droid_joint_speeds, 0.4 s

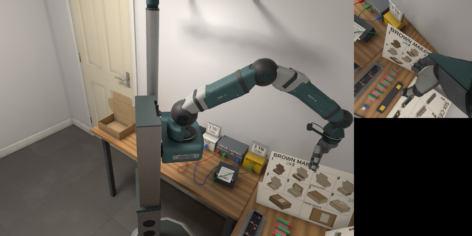R joints 18 45 75 57 -62, 598 -202 360, -40 -43 -81, 61 54 -58, 64, tips 15 10 125, 21 90 127, 4 87 125. Torso joints 868. Base. Camera -130 -758 1005, 17 82 -54, 98 -17 6

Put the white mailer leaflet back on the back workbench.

[-0.29, 0.49, -0.86, 0.41, -0.24, 0.45, 0.000, 0.020, -0.001, 0.000, -0.006, 0.000, 0.000, -0.007, -0.001, 0.000, 0.000, 0.000, 0.000]
